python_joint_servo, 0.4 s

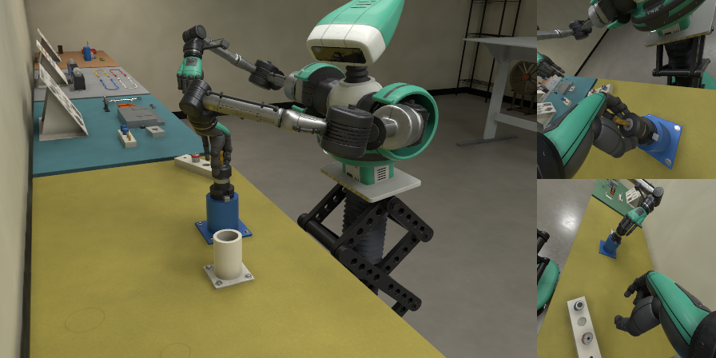R joints 100 83 -64 100 121 -90 -40, 430 -342 1121, 1 0 -100, 43 91 1, 25, tips 16 19 124, 15 74 126, 6 44 74, -10 41 66, -21 39 60. L joints 107 30 -89 73 133 -94 -82, 495 68 1040, 0 0 -100, 63 78 -1, 41, tips 15 -20 124, 21 -77 126, 4 -75 125, -12 -68 122, -27 -71 109. Torso joints 229. Base. Camera 851 1095 1443, -40 -84 -37, -91 42 2
right.servo_j([1.749, 1.443, -1.115, 1.743, 2.117, -1.566, -0.698])
right.gripper.move(0.025)
right.move_thumb(0.016, 0.019, 0.124)
right.move_index(0.015, 0.074, 0.126)
right.move_middle(0.006, 0.044, 0.074)
right.move_ring(-0.010, 0.041, 0.066)
right.move_little(-0.021, 0.039, 0.060)
left.servo_j([1.866, 0.521, -1.545, 1.266, 2.318, -1.634, -1.427])
left.gripper.move(0.041)
left.move_thumb(0.015, -0.020, 0.124)
left.move_index(0.021, -0.077, 0.126)
left.move_middle(0.004, -0.075, 0.125)
left.move_ring(-0.012, -0.068, 0.122)
left.move_little(-0.027, -0.071, 0.109)
torso.move(0.229)
base.move(0.000, 0.000, 0.000)

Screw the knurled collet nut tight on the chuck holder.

right.servo_j([1.750, 1.445, -1.114, 1.747, 2.117, -1.565, -0.695])
right.gripper.move(0.024)
right.move_thumb(0.016, 0.020, 0.124)
right.move_index(0.015, 0.073, 0.126)
left.servo_j([1.867, 0.509, -1.540, 1.260, 2.314, -1.672, -1.467])
left.gripper.move(0.039)
left.move_thumb(0.014, -0.020, 0.124)
left.move_index(0.021, -0.078, 0.126)
